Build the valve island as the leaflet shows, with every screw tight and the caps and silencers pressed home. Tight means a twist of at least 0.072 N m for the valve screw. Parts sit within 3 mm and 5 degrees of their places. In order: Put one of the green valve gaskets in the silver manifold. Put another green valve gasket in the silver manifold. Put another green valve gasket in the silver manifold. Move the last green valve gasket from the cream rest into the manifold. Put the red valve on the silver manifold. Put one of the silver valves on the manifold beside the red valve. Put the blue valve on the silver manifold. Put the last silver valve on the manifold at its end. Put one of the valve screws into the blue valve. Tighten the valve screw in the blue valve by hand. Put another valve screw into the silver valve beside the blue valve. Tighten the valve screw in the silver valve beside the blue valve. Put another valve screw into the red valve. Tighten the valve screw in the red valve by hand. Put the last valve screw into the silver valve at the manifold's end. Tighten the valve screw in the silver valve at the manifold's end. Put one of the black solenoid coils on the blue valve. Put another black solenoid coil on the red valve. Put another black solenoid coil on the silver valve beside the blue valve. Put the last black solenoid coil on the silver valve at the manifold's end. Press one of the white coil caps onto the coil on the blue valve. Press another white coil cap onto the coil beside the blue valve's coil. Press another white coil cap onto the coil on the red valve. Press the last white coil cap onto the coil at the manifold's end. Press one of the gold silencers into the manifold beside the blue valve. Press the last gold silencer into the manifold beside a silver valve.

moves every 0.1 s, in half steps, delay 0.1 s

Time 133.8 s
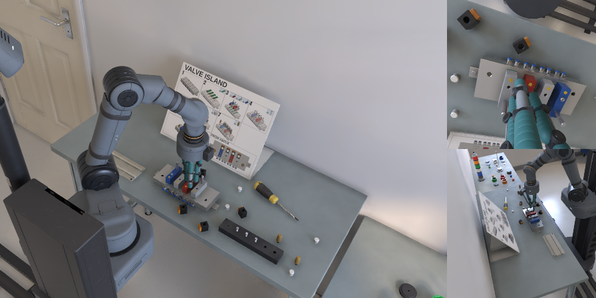C544 R498779498500600501414500449020e451673479

R583502428501418498500
R587504429499418497500
R589504430499418497500
R585502429499418497500
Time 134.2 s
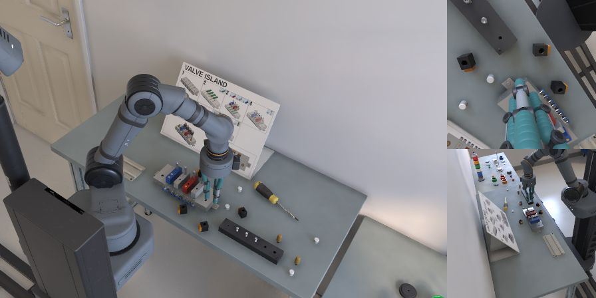C544 R517780482500600501459501409020e465676476

R585502429501418498500
R587502429501420498500
R586504431501420498500
R584508432499422497500
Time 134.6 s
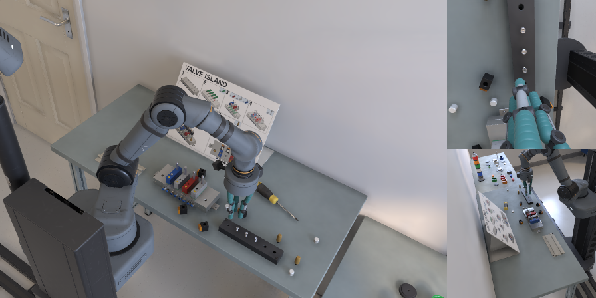C544 R536780466500600501518501402020e481679471

R572516439499434497500
R558524452501452498500
R535528471501474498500
R515526489499490497500
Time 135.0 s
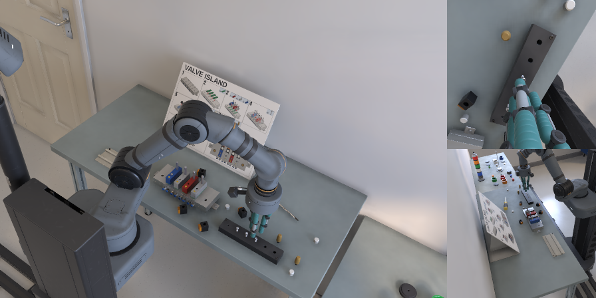C544 R550784454499600501558501419020e497685464

R503514497
hold
R500500500
hold
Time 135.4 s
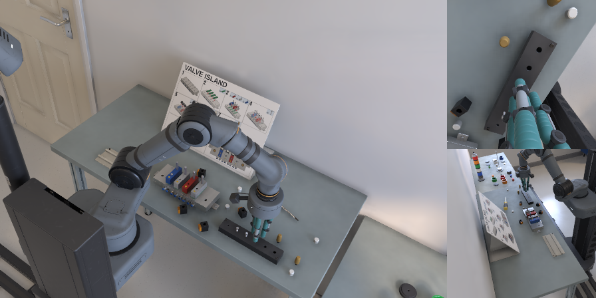C544 R551787453501600500560500420020e499686463

R499502502
R499512502
R499522502
R499524502
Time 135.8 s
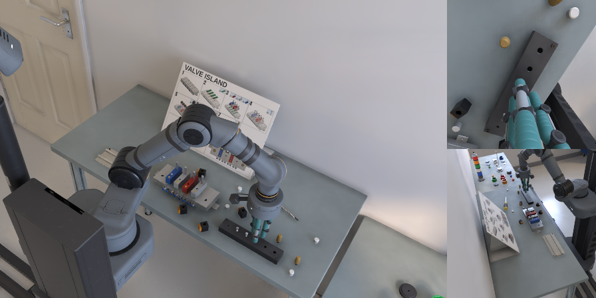C544 R551789454501600500560500420020e499687463

R500520500
hold
hold
R499500502
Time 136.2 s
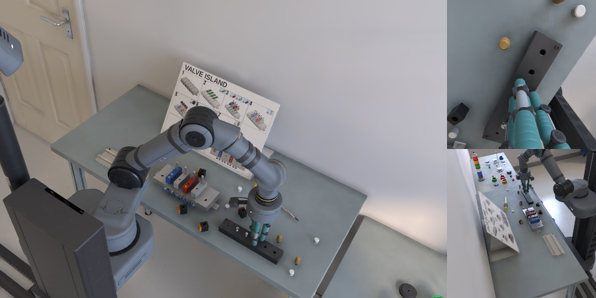C544 R551792454501600500560500420020e501689463

R499502502500500500486
R500500500
hold
hold
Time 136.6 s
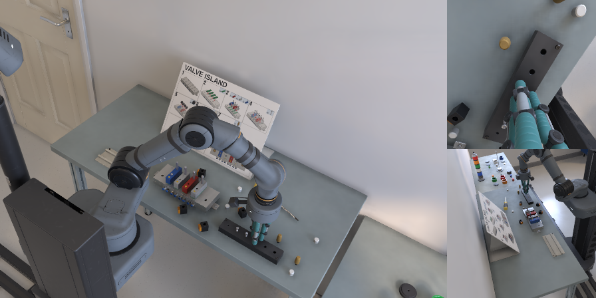C544 R551792454501600500560500420009e501688463

hold
hold
R500500500500500500497
hold
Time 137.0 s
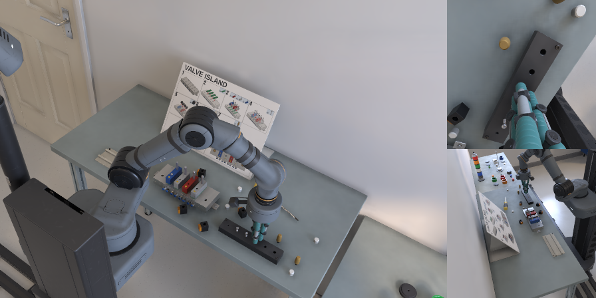C544 R551792454501600500560500420008e501688463

hold
hold
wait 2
R500486500
R500470500
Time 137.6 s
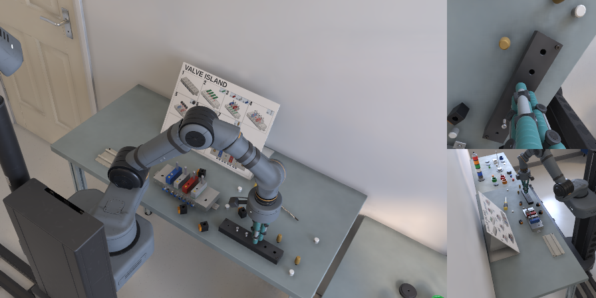C544 R551792454501600500560500420008e501688463

R500460500
R497458503500498500500
R484452513500486500500
R467448528500470500500
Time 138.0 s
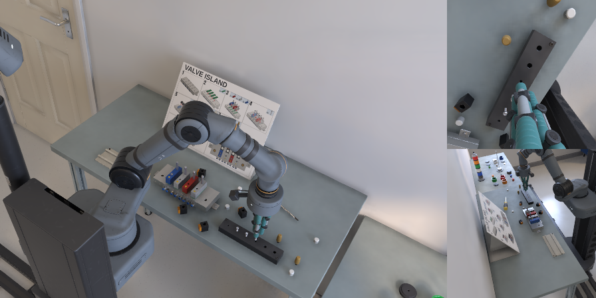C544 R550783454501600500561500421008e498685463

R447460545499450502500
R434476557499432502500
R428486561499424502500
R428488561500422500500
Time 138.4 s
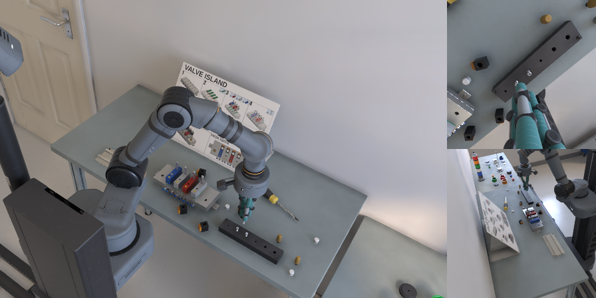C544 R538775465501600500588499453008e486678469

R428490561499422502500
R428492561499424502500
R428492561499424502500
R428490561501422503500e435494517
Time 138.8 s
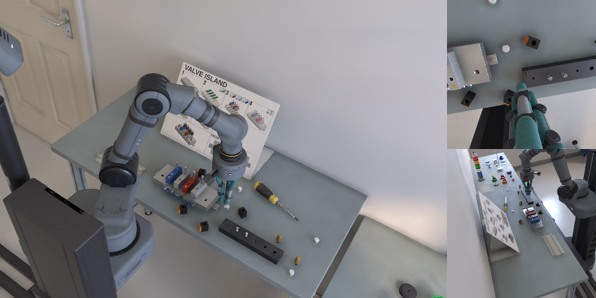C544 R523773478502600500600498509008e471674474

R428490561501422503500
R428490561499424502500
R428492561499424502500
R428492561499424502500
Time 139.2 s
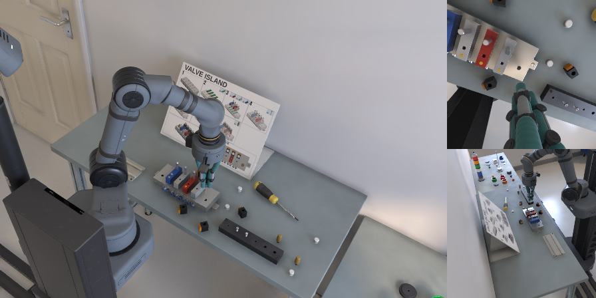C544 R507771492501600500577499563008e457672477

R428494559502424501500
R431498558502428501500
R440510551501442503500
R454522540499460502500
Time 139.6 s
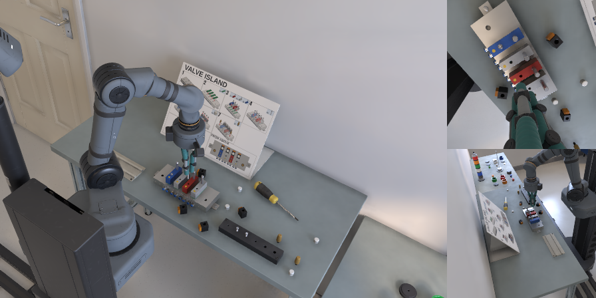C544 R490771506501600500528500596008e444671479

R476528523500480500500
R490524509502494501500
R497514501
hold
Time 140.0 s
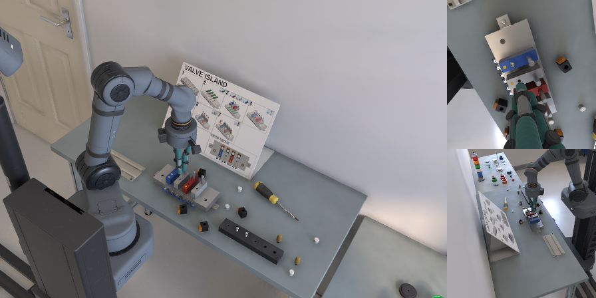C544 R486776509500600500519500598008e444671481

hold
hold
R500502500
R498506499
R498510499
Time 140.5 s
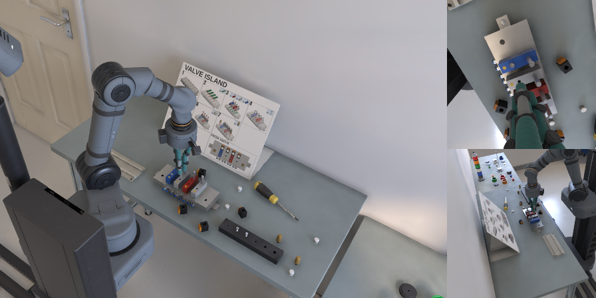C544 R486776509500600501520499598008e445671481

R499510497
R501510498
R500510500
R500510500
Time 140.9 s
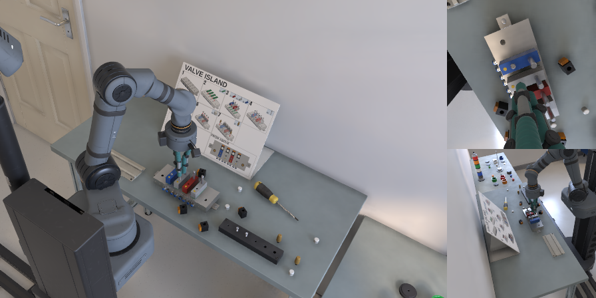C544 R486779509500600501520499598008e446672481

R500510500
R500510500
R500510500
R502510501
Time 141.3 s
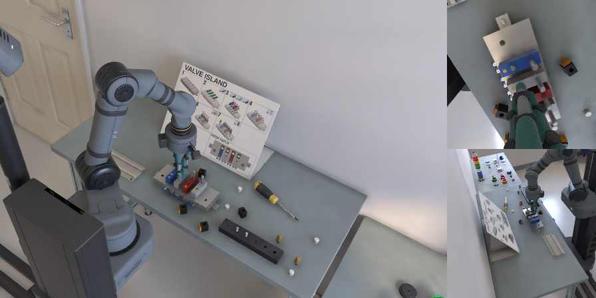C544 R486781509500600501520499598008e446672482

R500510500
R500510500
R500510500
R500510500
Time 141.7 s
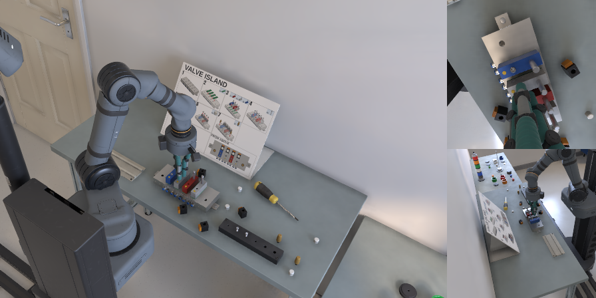C544 R486783509500600501520499598008e448672483

R500510500
R500510500
R500510500
R500508500
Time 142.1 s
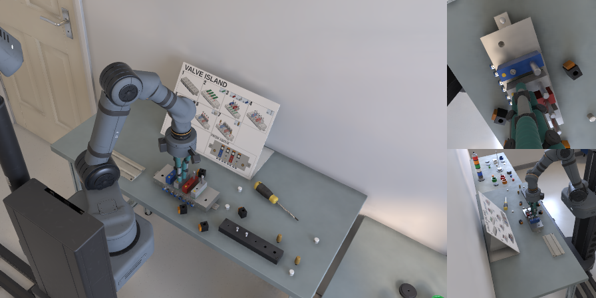C544 R486785509500600501520499598008e449673483

R503504499499498497500
R500500500500500500500
R502500501500500500500
hold
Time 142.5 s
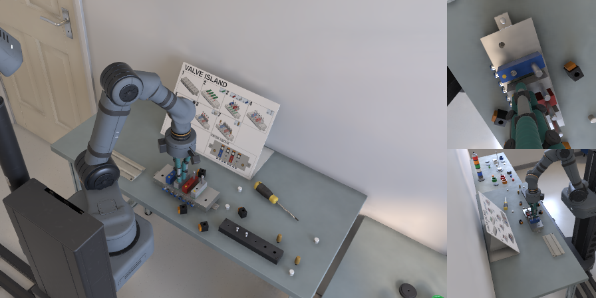C544 R486786509500600501520499598008e449673484

hold
hold
hold
R503500499501522498500
R503500499501546498500
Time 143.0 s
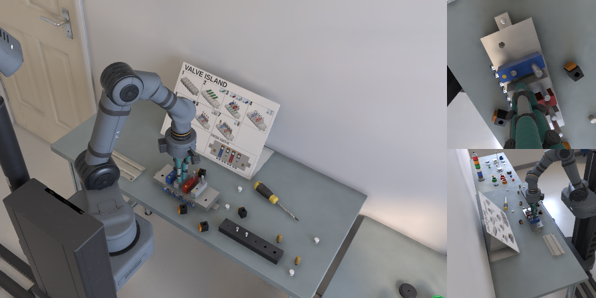C544 R486786509500600500519500598008e449673484

R503500499500574500500
R503500499500594500500
R503500499500602500500
R503500499500604500500
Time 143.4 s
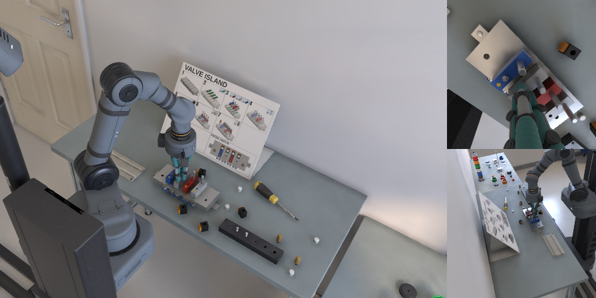C544 R486786509501600501565499576008e449673484

R503500499500606500500
R503500499500606500500
R503500499500604500500
R503500499500604500500
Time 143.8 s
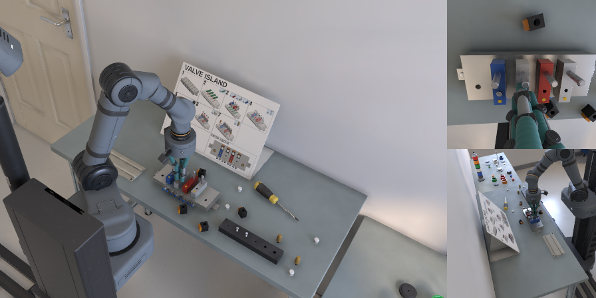C544 R486786509501600501600499508008e449674484

R503500499500606500500
R503500499500606500500
R503500499500604500500
R503500499500604500500
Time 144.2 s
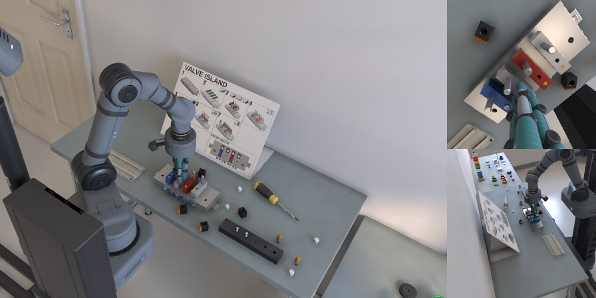C544 R486786509500600501569500428008e448674484

R503500499500604500500e494508498
R503500499500606500500
R503500499501606498500
R503500499501604498500
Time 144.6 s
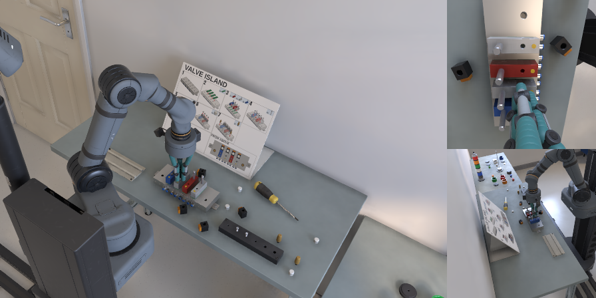C544 R486786509500600500508500400008e448675483

R503500499500604500500
R503500499500604500500
R503500499500604500500
R503500499501604498500
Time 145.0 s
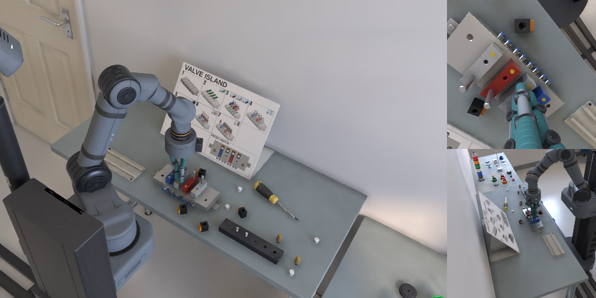C544 R486786509500600501435501424008e448675483

R503500499498604499500
R503500499498604499500
R503500499500604500500
R503500499501604498500
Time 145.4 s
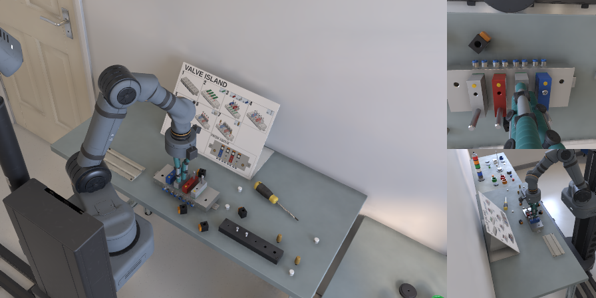C544 R486786509500600500400500492008e448675483

R503500499501604498500
R503500499500600500500
R503500499500582500500
R503500499500556500506
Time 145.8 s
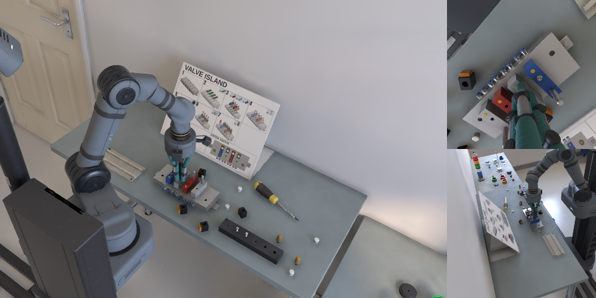C544 R486786509501600501423500564008e447675483

R503500499500508500500
R503500499500462500500e498504499
R500500500500424500500
R497498501500400500500
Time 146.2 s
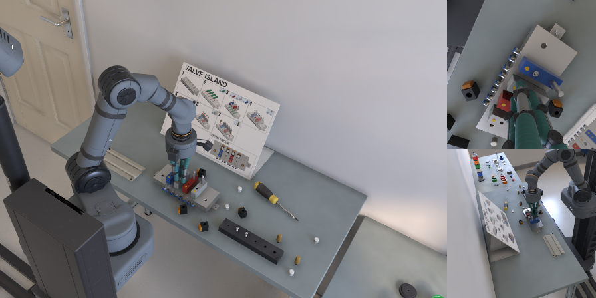C544 R487786509501600501425500566014e447676483

R499498502498392499500
R500500500500390500500
R500502500500388500500
R501500498500390500500
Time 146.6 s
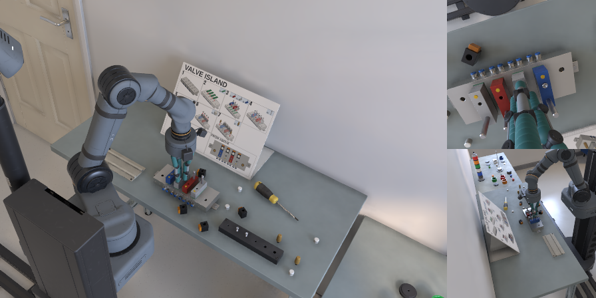C544 R486786509501600500400501501014e448675483

R500500500500390500500
R500500500500390500500e497504501
R500500500500388500500
R498500499500390500500
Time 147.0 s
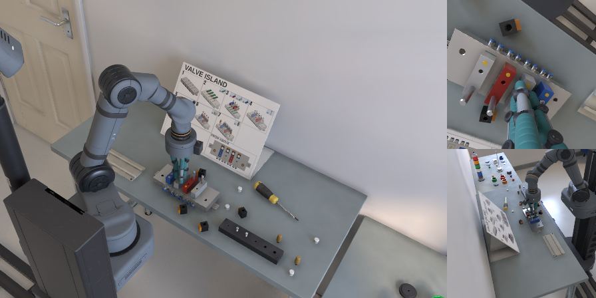C544 R487786509501600500432501427014e448675483

R502500501500390500500
R502500501500390500500
R498500499500390500500
R498500499500390500500
